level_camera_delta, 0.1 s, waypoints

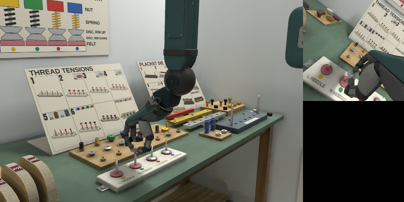R -44 283 693, -10 99 -11, -71 0 70, 10, tips 17 28 107, 18 63 107, 7 44 67. Camera 341, 0 20 98, 100 0 0

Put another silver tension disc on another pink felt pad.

R500504500500500500496t501501500i501496498m500499501
